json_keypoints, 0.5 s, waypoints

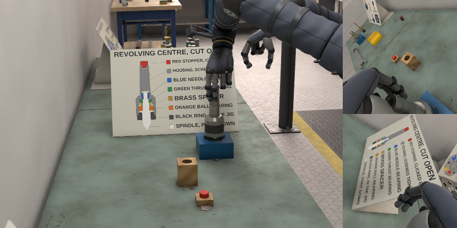R 481 -219 218, -1 0 -100, 99 11 0, 47, tips 15 16 124, 24 78 126, 6 78 125, -10 40 66, -21 39 59. L 512 60 182, 0 0 -100, 26 -97 0, 21, tips 16 -28 124, 24 -64 126, 6 -64 125, -10 -40 64, -21 -39 58. Base. Camera -118 1423 609, 47 -83 -31, -87 -49 -3
{"right": {"points": [481.2, -219.6, 338.1, 447.3, -223.1, 218.3, 513.9, -215.5, 218.0], "thumb": [15.1, 15.8, 124.4], "index": [23.8, 77.6, 125.7], "middle": [6.3, 77.8, 125.4], "ring": [-9.9, 40.0, 66.3], "little": [-21.0, 39.5, 59.3]}, "left": {"points": [512.2, 60.4, 302.0, 517.5, 40.6, 182.0, 506.9, 80.4, 182.1], "thumb": [16.1, -27.9, 124.2], "index": [23.7, -63.8, 125.6], "middle": [6.0, -64.3, 125.2], "ring": [-10.1, -40.1, 63.8], "little": [-21.1, -39.3, 57.7]}, "base": [0.0, 0.0, 0.000]}

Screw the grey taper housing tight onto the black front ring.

{"right": {"points": [481.3, -218.9, 338.3, 447.5, -223.1, 218.5, 513.6, -214.7, 218.1], "thumb": [15.3, 16.4, 124.4], "index": [23.8, 77.7, 125.7], "middle": [6.3, 77.9, 125.4], "ring": [-10.0, 40.9, 65.7], "little": [-20.8, 39.4, 59.3]}, "left": {"points": [513.1, 61.3, 300.8, 504.9, 51.1, 180.8, 521.4, 71.5, 180.8], "thumb": [16.1, -40.9, 120.7], "index": [22.7, -55.8, 123.6], "middle": [6.0, -58.3, 123.2], "ring": [-10.0, -40.0, 59.4], "little": [-21.0, -39.4, 54.3]}}
